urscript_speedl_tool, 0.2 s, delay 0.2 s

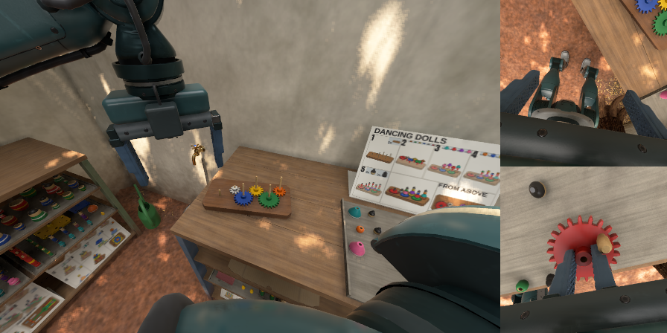R 520 470 125, 0 100 0, 92 0 -39, 21. L -112 174 217, 0 100 0, 92 0 39, 110. Base. Camera 550, 0 62 78, 100 0 0

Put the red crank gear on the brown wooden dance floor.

speedl(in_tool([0.053, -0.132, -0.066, 0.01, -0.01, 0.04]), a=5) # right
rq_move(255) # right
speedl(in_tool([0.000, 0.000, 0.000, 0.00, 0.00, 0.00]), a=5) # left
rq_move(0) # left
set_base([0.000, 0.000, 0.00])
